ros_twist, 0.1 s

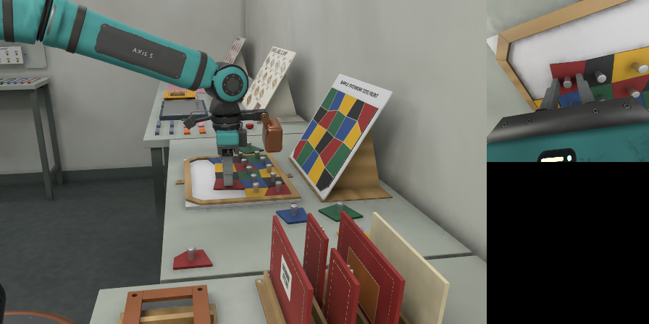R 546 314 29, 0 0 -100, -25 97 0, 32. Camera 744 -624 383, -16 94 -31, 99 17 -1

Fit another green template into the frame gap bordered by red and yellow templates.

twist: {linear: {x: -0.001, y: 0.112, z: 0.083}, angular: {x: 0.03, y: -0.01, z: 0.48}}
gripper: {position: 0.032}
